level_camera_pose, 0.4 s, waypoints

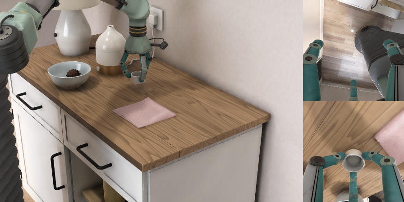R -49 695 1632, -1 100 0, -63 0 -78, 45, tips 0 -30 146, 26 15 146, -27 15 146. L -682 460 1528, 0 100 0, 99 0 -15, 142, tips 0 82 147, 71 -41 147, -71 -41 147. Camera 757, 0 44 90, 100 0 0
R488674658499600500437500422045t500500500i500500500m500500500 L329615632500600500599500485142t500500500i500500500m500500500

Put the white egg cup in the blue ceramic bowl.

R476663661496600499441497420031t500509497i487493495m511493495
